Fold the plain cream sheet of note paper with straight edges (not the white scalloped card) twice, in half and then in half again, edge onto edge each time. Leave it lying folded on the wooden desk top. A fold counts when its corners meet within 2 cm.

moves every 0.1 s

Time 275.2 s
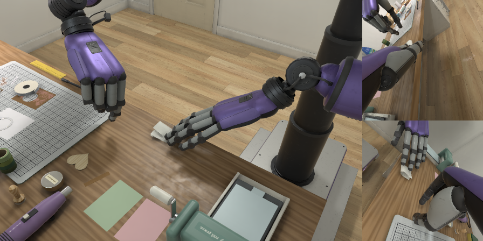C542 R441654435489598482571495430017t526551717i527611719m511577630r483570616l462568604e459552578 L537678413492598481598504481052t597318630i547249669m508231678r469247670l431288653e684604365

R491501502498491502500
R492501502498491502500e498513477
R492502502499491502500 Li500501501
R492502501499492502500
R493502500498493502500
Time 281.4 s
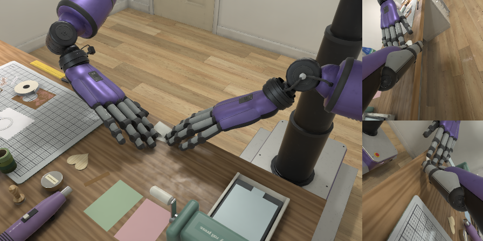C542 R438679433492595470588493454052t597682630i546752668m507769678r469753670l430715649e464569565 L537679413492598481598505481051t597318630i547249669m508232679r469247670l431288653e684604365

Ri503496504
R499503505 Lm500500501
R499503505i503496505
R499502505
R500502505i503495506
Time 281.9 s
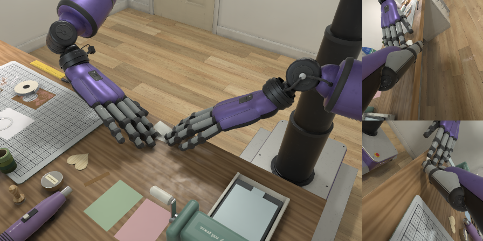C542 R438679434492595470588493453052t597682630i546752668m507769678r469753670l430715649e464569566 L537679413492598481598504481052t597318630i547249669m508231678r469247670l431288653e684604365

R500502505
R500503505 Li501500501
R499503505 Lm500501501
Ri504494506
hold
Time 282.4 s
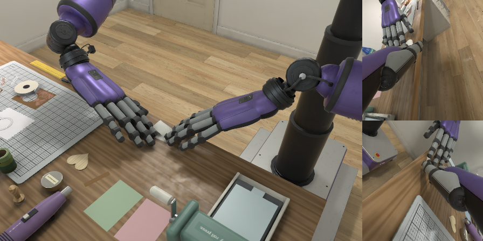C542 R438680436492595470588492453052t597682630i546751668m507769678r469753670l430715649e465568566 L537679413492598481598504481052t597318630i547249669m508231678r469247670l431288653e684604365

hold
Ri504494507 L501495501m500502501
L502489501i500501501
L502485502500499499500
Ri504494507 L503484504500498499500i500500499m500499499
L505484508501496499500
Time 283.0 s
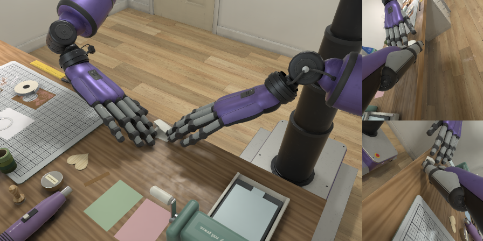C542 R438680436493595470588492453052t597682630i547751669m507769678r469753670l430715649e465568566 L538673414492598481598504483051t597318630i547250670m508233679r469247670l431288653e684603365

L507485512503494500500m500499499
L509487515504493500500
L509489516504492500500
L506490517503492500500
L503491520503493500500e495506514
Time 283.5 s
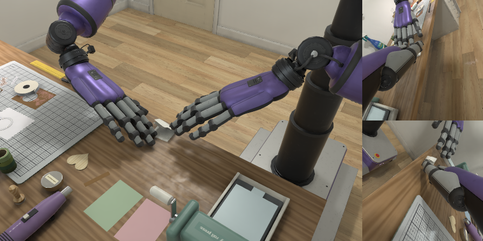C542 R438680435493595470588492453052t597682630i547751669m507769678r469753670l430715649e465568566 L541666421493599488600507497051t597318630i547249669m508232678r469247670l431288653e688608372

L500492522503492500500
L498492523504492500500
Ri504494506 L497494526504492500500
L495495526504491501500
L493496527504491501500e488507524
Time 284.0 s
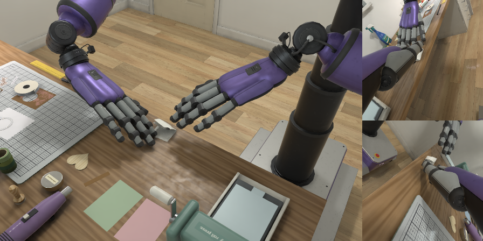C542 R438680435493595470588492453052t597682630i547751669m507769678r469753670l430715649e465568566 L540663433493600496599508514051t597318630i547249669m508232678r469247670l431288653e686614386

L492496527504492501500
L492496527504492501500
L493497526504492501500
Ri503494507 L493497524504492502500
L493498523504492502500
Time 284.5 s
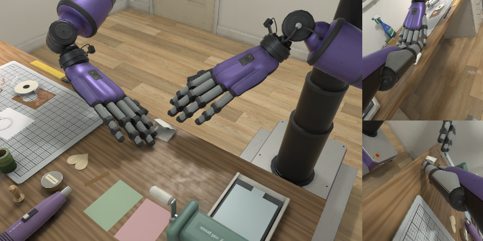C542 R438680436493595470588492453052t597682630i547751669m507769678r469753670l430715649e465568566 L536661447491600504595507531051t597318630i547249669m508232678r469247670l431288653e682618402

L492498523504493501500
L491497522504493501500e488500517
L491497522503493502500e484497506
L492498521503493502500e482495497
L492499520504494501500e479494492
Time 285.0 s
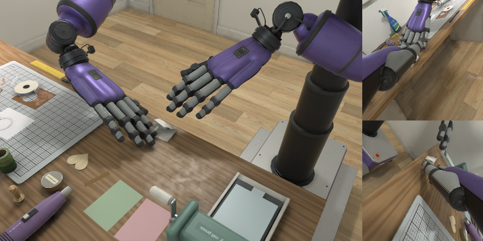C542 R438679436493595470588492453052t597682630i547751670m507769678r469753670l430715649e465568566 L531660459488599509588507546051t597318630i547249669m508232678r469247670l431288653e676618412

Ri503494506 L492499518504495501500e478493489
L492499516503496501500e477492488
L492499515503496501500e478491488
L493500514504496500500e480491491
L494500512503497500500e485493494
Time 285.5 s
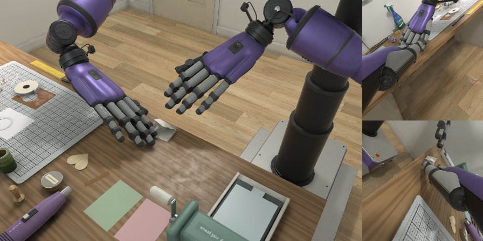C542 R438680435493595470588492453052t597682630i547751669m507769678r469753670l430715649e465568566 L526660467484598514583505556051t597318630i547249669m508232678r469247670l431288653e666615410

L496499507502499500500
L500500503
hold
hold
hold
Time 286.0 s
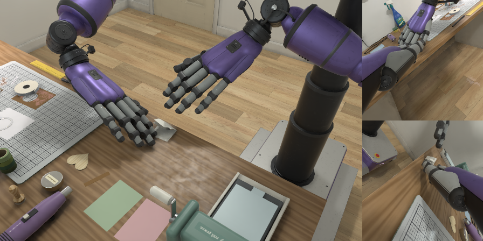C542 R438680435493595470588492453052t597682630i547751669m507769678r469753670l430715649e465568566 L525660469484598515582504557051t597318630i547249669m508232678r469247670l431288653e665615411

hold
L500500501
L500501501
hold
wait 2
Ri502495506 L497502503500498500500e490496495
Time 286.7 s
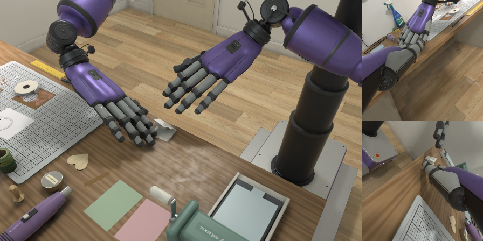C542 R438680435493595470588492453052t597682630i547751669m507769678r469753670l430715649e465568566 L525660469484598515582504557051t597318630i547249669m508232678r469247670l431288653e665615411

L494504506500497499500e484494496
L492506508500496499500e481492498
L492506508499496499500e482492500
Ri503494507 L494509507499497499500
L494510507500497499500
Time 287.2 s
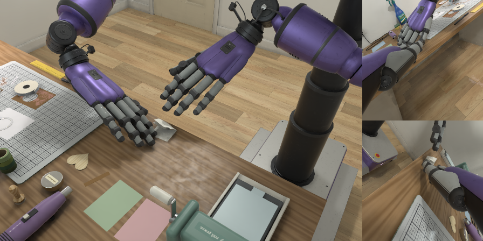C542 R438680436493595470588492454052t597682630i547751669m507769678r469753670l430715649e465568566 L521663472485598513578504562051t597318630i547249669m508232678r469247670l431288653e657612413

L496511505
L497510503500499501500
Ri503495506 L498510500e498499496
L499511499
Ri503496504 L499511498
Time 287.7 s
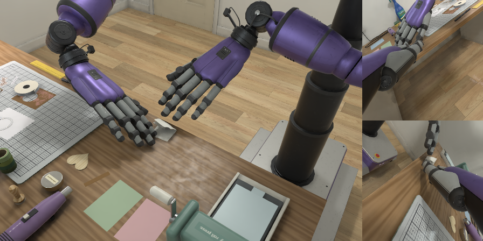C542 R438679436493595470588492454052t597682630i547751670m507769678r469753670l430715649e465568566 L519670473485598513577503564051t597318630i547249669m508232678r469247670l431288653e656612416

L499509498
Ri503494505 L499505498
L499502497
L499501497
Ri503494507 L499501497
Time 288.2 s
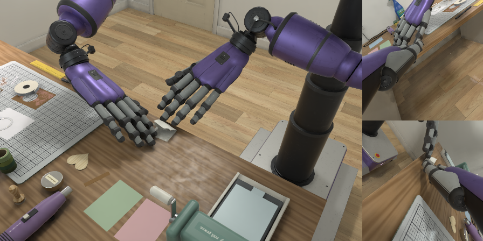C542 R438680435493595470588492454052t597682630i547751669m507769678r469753670l430715649e465568566 L518673472485598513577503564051t597318630i547249669m508232678r469247670l431288653e657612415

Ri503493507 L498501498
L498501498
Ri503494507 L498501498
L499501498
L500500499
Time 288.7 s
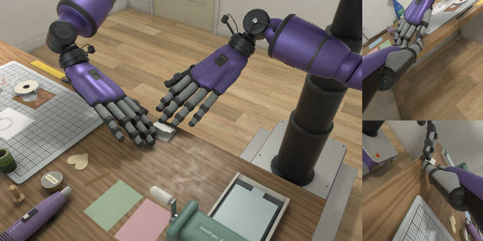C542 R438679436493595470588492454052t597682630i547751669m507769678r469753670l430715649e465568566 L517674470485598513577503564051t597318630i547249669m508232678r469247670l431288653e657612415

hold
hold
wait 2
L500500499
L499501498
Ri504495506 L499501498
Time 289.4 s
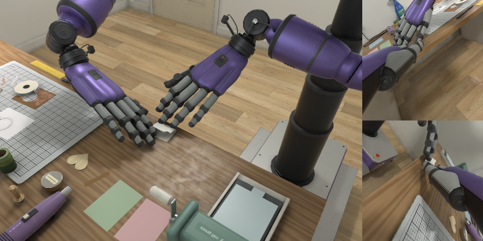C542 R438680436493595470588492454051t597682630i547751670m507769678r469753670l430715649e465568566 L517674470485598513577503564051t597318630i547249669m508232678r469247670l431288653e657612414

L499500499
L499500499e494497493
L499501498
L499501498m499499500
L500501498
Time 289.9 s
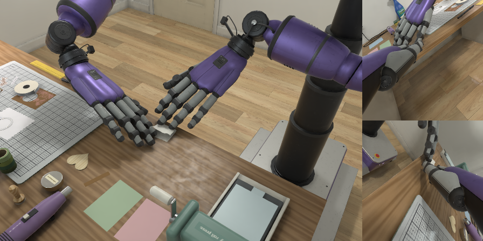C542 R438680436493595470588492454052t597682630i547751670m507769678r469753670l430715649e465568566 L516674469484598513577504564052t597318630i547249669m508231678r469247670l431288653e656612413

L500501498
Ri503495505 L500502498m499501501
L499502498
hold
L500501500m499501501
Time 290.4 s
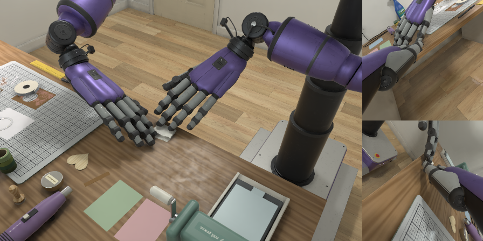C542 R438680436493595470588492454052t597682630i547751670m507769678r469753670l430715649e465568566 L516675467484598513577504564052t597318630i547249669m508231678r469247670l431288653e656612413

hold
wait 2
L501503500
L500506499
L500507499
L500507499501499499500m499501501
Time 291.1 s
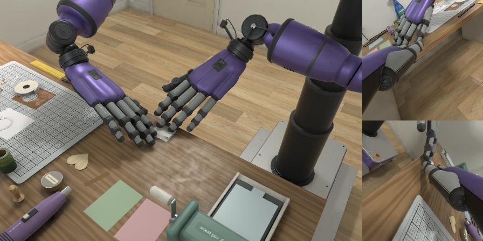C542 R438680436493595470588492454052t597682630i547751670m507769678r469753670l430715649e465568566 L515677467484598512577505564052t597318630i547249669m508231678r469246670l431288653e656612413

Ri503496505 L500506500
L501506500r500501501
L501507500
L501507500r500501502
Ri503496504 L501507500m498502502r499502503
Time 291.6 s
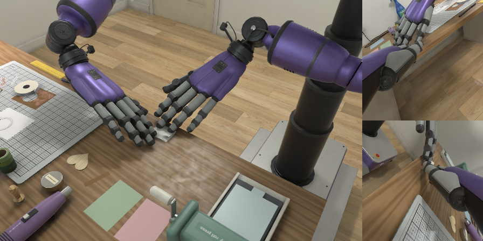C542 R438679436493595470588492454052t597682630i547751670m507769678r469753670l430715649e465568566 L515678467482598510576507564052t597318630i547249669m508231677r470245669l431288653e657612414

hold
L501506500
L501506500r499503504
L501507500m497502503r499504504
hold
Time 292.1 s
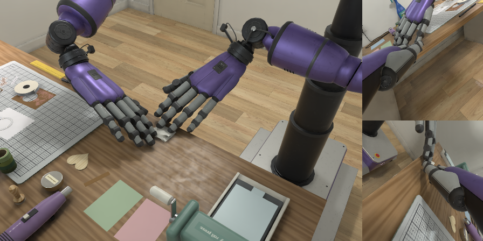C542 R438680436493595470588492454052t597682630i547751669m507769678r469753670l430715649e465568566 L515679467481598509576509564052t597318630i547249669m508231677r469245669l431288653e657612414

Lm497503503
L502507500r500504505
L502507500m498503503r500505505
L502507500m498503504
Lr500505506
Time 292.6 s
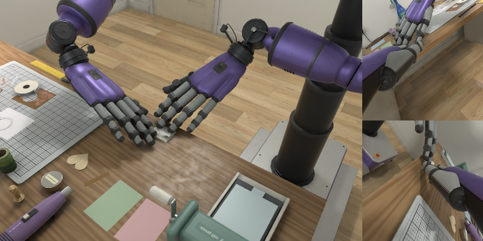C542 R438680436493595470588492454052t597682630i547751669m507769678r469753670l430715649e465568566 L515679467481598508576509564052t597318630i547249669m508231677r469245669l431288653e657612414

Ri502496504 Lm498504504
Lr500505507
hold
Lm498503504r500506506
Lr500506506
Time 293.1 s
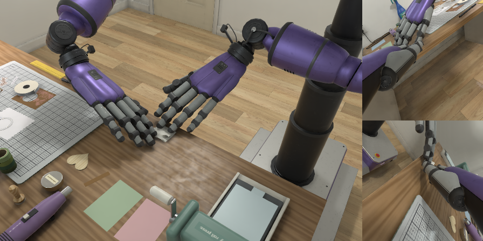C542 R438680436493595470588492454052t597682630i546751669m507769678r469753670l430715649e465568566 L515679467480598508576510564051t597318630i547249669m508232678r469246670l431288653e657612414

R500501502
R500499502
R500496501i503496505
R500494501i503496505
R499492500
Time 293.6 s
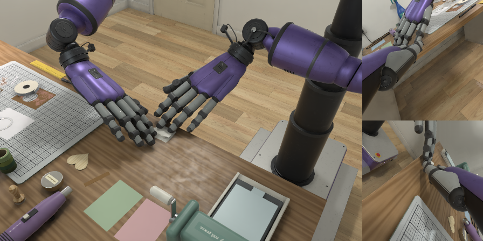C542 R438678436491595471588494453051t597682630i547750671m507769678r469753670l430715649e464567567 L515679467480598508576510564051t597318630i547249669m508232679r469246670l431288653e657612414

R499491499500499502500
R498490498500499500500i501499501 Lm498503503
R498489498499499498500i499502497 L502507501r500506507
R498490499i498504496
R499491500500500499500i498503496
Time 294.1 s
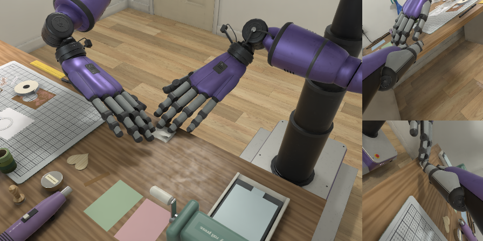C542 R437673434492595470589493455051t597682630i548749671m507769678r469753670l430715649e463566567 L515679467480598508576510564051t597318630i547249669m508232679r469246670l431288653e657612414

R500492501 Lm498502503
R501491503
R503493504
R503494505
R503496504 Lr499507507
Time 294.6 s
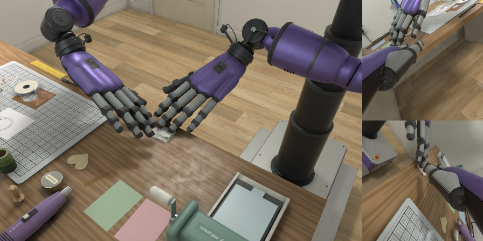C542 R437669436492595471589494454051t597682630i547751669m507769678r469753670l430715649e462563569 L515679467480598508576510564052t597318630i547249669m507231678r469246670l431288653e657612415

Lm498503503
hold
hold
L502504501
L502502501
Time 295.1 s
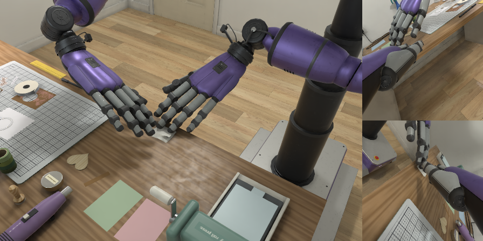C542 R438669436492595470589493455051t597682630i547751669m507769678r469753670l430715649e462563570 L515679466481598508576510564051t597318630i547249669m507232679r469247670l431288653e657612414

L502499501r500506507
L502496501
L502495501
L502494501m500501501
L502493501m500500499r500503503l500497496
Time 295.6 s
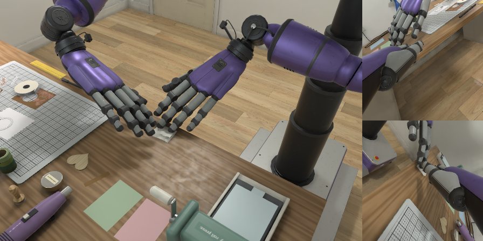C542 R438669436492595470589493455051t597682630i547751669m507769678r469753670l430715649e462563569 L515676467483598511576506564050t597318630i547249669m506234681r469250674l431288653e657612414

L503492501502501498500m501499498r500502502
L505492500502503499500m501498498r500499500
L507494499501504499500r500497497
L507496500501504499500m501499499r500496496e501497484
L506499502500503500500r500497496
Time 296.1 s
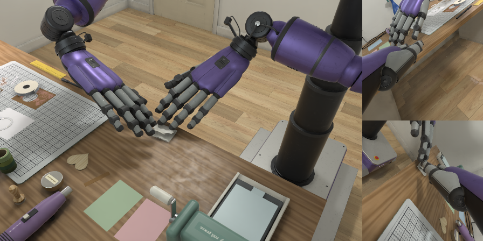C542 R438669436492595470589493455051t597682630i547751669m507769678r469753670l430715649e462563569 L518673466485598513579504561051t597318630i547249669m507232679r469249674l431288653e658612410

L504499502500503500500
L505500502
hold
L502501501500501500500
hold
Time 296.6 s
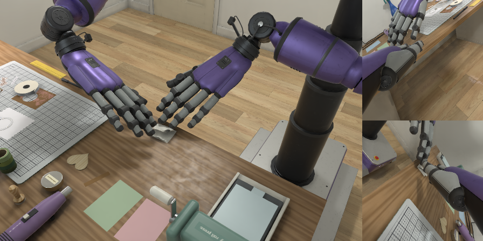C542 R438669436492595470589493455051t597682630i547751669m507769678r469753670l430715649e462563569 L519673467485598514582504558051t597318630i547249669m508232678r469247671l431288653e660612408

hold
L500499501500498500500
L500499502500497500500
L500500504500496500500
L499501503500496500500
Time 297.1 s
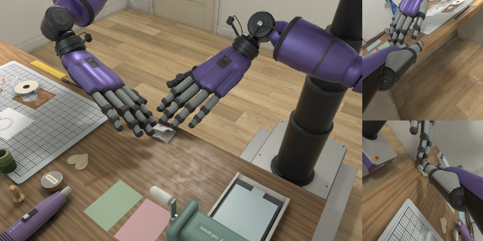C542 R438669436492595471589493455051t597682630i547751669m507769678r469753670l430715649e462563569 L519673467485598514580504560051t597318630i547249669m508232678r469247671l431288653e659613410

L499501502500497500500
L499502502500498500500
L500503502
L501504501
L501505500
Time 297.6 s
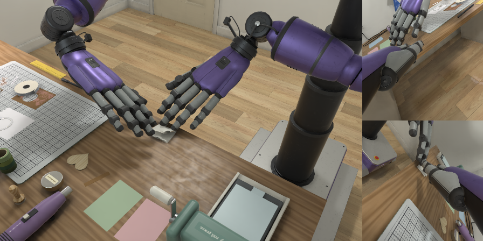C542 R438669436492595470589493455051t597682630i547751669m507769678r469753670l430715649e462563569 L518675468485598514577503563051t597318630i547249669m508232678r469247671l431288653e659613413

L501506499
L502505500501500499500
L502503501502500499500
L502503501503500498500
L502505501504500497500m499501502e495497493
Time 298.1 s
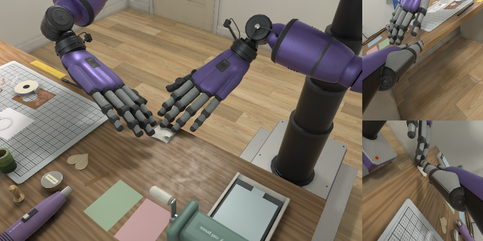C542 R438669436492595470589493455051t597682630i547751669m507769678r469753670l430715649e462563569 L519676468485598514577502563052t597318630i547249669m508230676r470245669l431288653e660613413

L502507501506500495500e492495489
L502509501507500494500m499503504r499503504e490494485
L503511501508500493500r499505505e489493484
L503513501510500492500m499506507r499506507e489492484
L503514500511501491500m498507508r498508509
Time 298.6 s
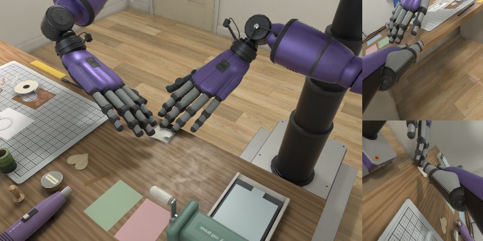C542 R438669436492595470589493455051t597682630i547751669m507769678r469753670l430715649e462563569 L519677469485598516577501564054t597318630i547249669m509227673r470242665l431288653e657611409

L504516500511501490500m498508510r498509511
R500500501 L504516500511501489500m498510511r497509511
Lm497512514r497511512
Lr497512514
Lr497513516
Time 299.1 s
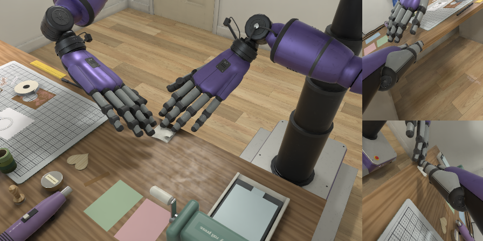C542 R438669436492595470589493455051t597682630i547751669m507769678r469753670l430715649e462563569 L520677470486597518577499564055t597318630i547249669m508224669r469239660l431288653e657611408

Lm498515517r498517520
L500515492m498516519r498519522
Lm498517520r498517520
Lm498518520r498518521
Lm498520522r498519522
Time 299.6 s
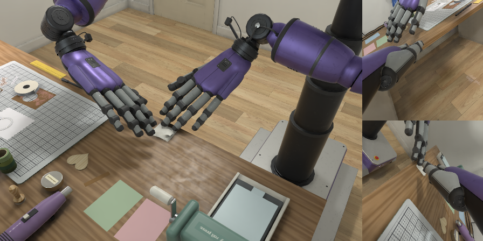C542 R438669436492595470589493455051t597682630i547751669m507769678r469753670l430715649e462563569 L520677472485597518577500564055t597318630i547249669m507225670r469239661l431288653e657611408

Lm499521523r498521523
Lm498522523r498522524
Lm498523524r498523525
Lm498523525r498525526
Lm498523525r498526527
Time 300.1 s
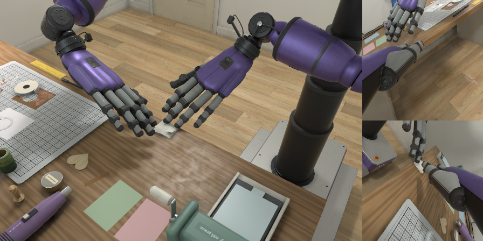C542 R438669436492595470589493455051t597682630i547751669m507769678r469753670l430715649e462563569 L522676475485597519577500563054t597318630i547249669m508226671r469240662l431288653e657611408

Lm498525526r498527528
Lm498528528r498529529
Lm496528527r498528527
Lm494530530r501494495
Lr502485487
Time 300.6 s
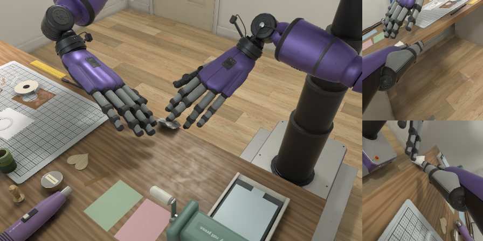C542 R438668436492595470589493455051t597682630i547751669m507769678r469753670l430715649e462563569 L525678479485596522577498564055t597318630i547249669m512225670r468267690l431288653e659612409

Lm492532532r502484486
L482507465504500490500m491533533r501488487
L485499472502500494500m491535534
L488492481501500496500m491536534
L494491492503499495500m492530526e492497497
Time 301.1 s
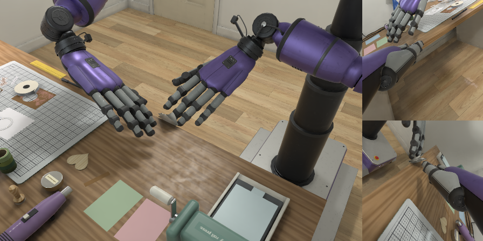C542 R438669436492595470589493455051t597682630i547751669m507769678r469753670l430715649e462563569 L522676475480597517577504563039t597318630i547249669m503256701r470247671l431288653e660613410

L500489504506500495500m501490491
L505491509m505476479
L503487506m505475478
L503484503502500498500m503486486
L502485502m501493493
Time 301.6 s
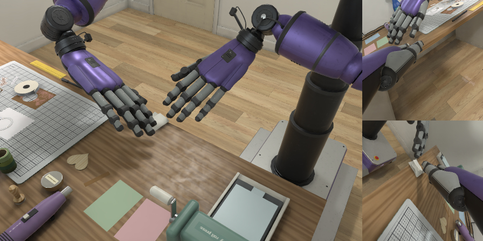C542 R438669436492595470589493455051t597682630i547751669m507769678r469753670l430715649e462563570 L523669477484596522577498564050t597318630i547249669m507235682r470247670l431288653e659613410

L501486503498500499500
L501489502496500499500
L500491501496500500500e489494496
L499494499497500500500
L499497500498501499500
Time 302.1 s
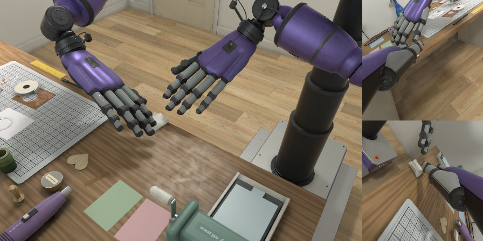C542 R438669436492595470589493455051t597682630i547751669m507769678r469753670l430715649e462563569 L523663476484597517577502564052t597318630i547249669m507231678r470247670l431288653e656611411

hold
hold
hold
R500498506500501500500 L506500492499503500500
R500497512500503500500 L512502484497506500500
